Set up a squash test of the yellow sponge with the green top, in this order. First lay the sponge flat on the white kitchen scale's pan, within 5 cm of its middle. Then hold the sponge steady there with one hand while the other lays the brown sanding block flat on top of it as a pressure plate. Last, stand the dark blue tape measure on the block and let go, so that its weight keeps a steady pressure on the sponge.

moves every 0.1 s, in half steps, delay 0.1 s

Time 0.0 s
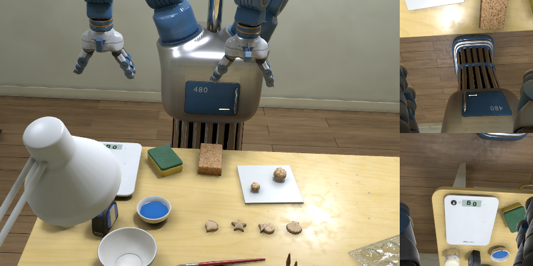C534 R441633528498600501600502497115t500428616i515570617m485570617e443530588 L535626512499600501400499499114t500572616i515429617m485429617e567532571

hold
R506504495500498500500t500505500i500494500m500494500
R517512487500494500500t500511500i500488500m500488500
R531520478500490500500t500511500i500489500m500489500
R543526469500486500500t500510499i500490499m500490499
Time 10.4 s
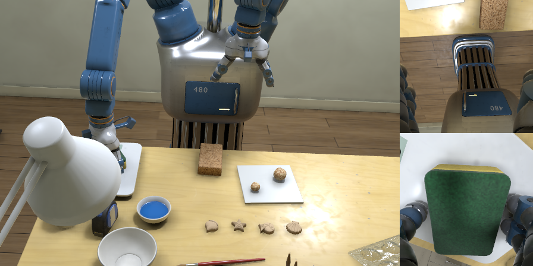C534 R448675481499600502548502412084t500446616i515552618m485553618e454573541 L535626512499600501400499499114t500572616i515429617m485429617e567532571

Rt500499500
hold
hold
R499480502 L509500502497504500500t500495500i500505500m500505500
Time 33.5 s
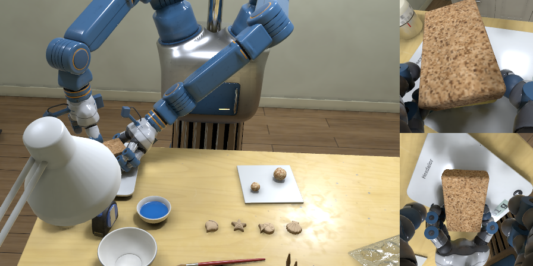C534 R440654475511599504452502588083t500446616i515552617m485552617e467573538 L455672484428557460459513590066t500541616i515444618m484462618e552598534

Lt500506500m500495500
Lt500506500
Lt500506500m500495500
Lt500506500m500495500
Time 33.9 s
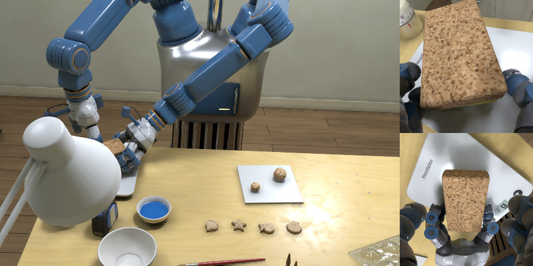C534 R440654475511599504452502588083t500446616i515552617m485552617e467573538 L455672484428557460459513590074t500548617i515444618m484457619e552598534

Lt500506500
Lt500506499m500495500
Lt500506499m500495500
Lt500506499
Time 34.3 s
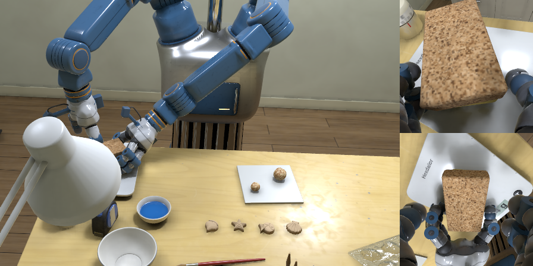C534 R440654475511599504452502588083t500446616i515552617m485552617e467573538 L455672484428557460459513590083t500554617i515444618m484453619e552598534

Lm500495500
L503498502m500495500
L514492508
L527482515m500495500
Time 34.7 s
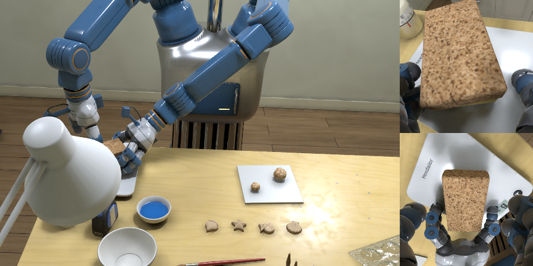C534 R440654475511599504452502588083t500446616i515552617m485552617e467573538 L455672484428557460459513590091t500559616i515444618m484448619e552597534

L541474525m500496499
L555470533
L564470535m500497499
L566472532m500497499
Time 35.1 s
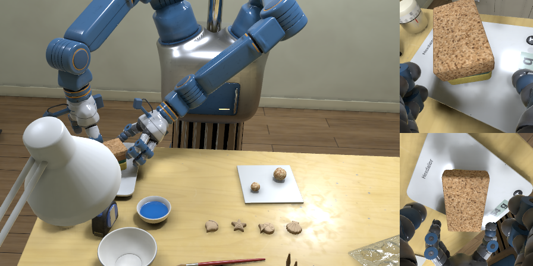C534 R440654475511599504452502588083t500446616i515552617m485552617e467573538 L464667489429557459459513590093t500560616i515444618m484444619e562591533

L567474530
L567476530
L567474530
L570472529
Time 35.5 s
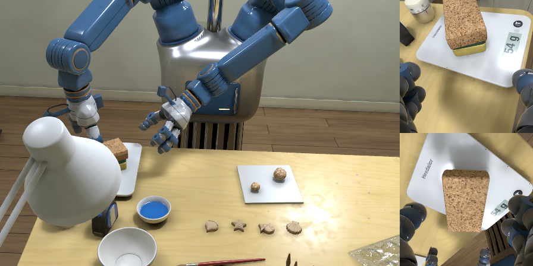C534 R440654475511599504452502588083t500446616i515552617m485552617e467573538 L479661496429557459459513590095t500560616i515444618m484441618e577584536

L570472527
L567472527
L565476526
L565476526
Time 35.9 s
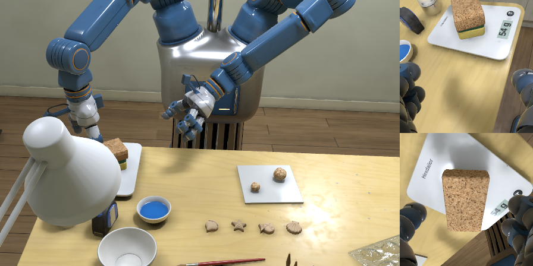C534 R440654475511599504452502588083t500446616i515552617m485552617e467573538 L494655502429557459459513590095t500560616i515444618m484441618e592577541

L568474525
L570472527
L571474525
L572478523
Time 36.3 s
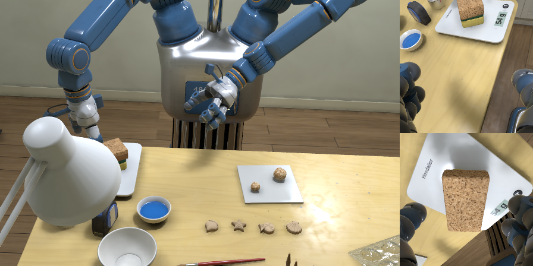C534 R440654475511599504452502588083t500446616i515552617m485552617e467573538 L509649507429557459459513590095t500560616i515444618m484441618e606572551

L572480523
L574480525
L573480522
L570482517
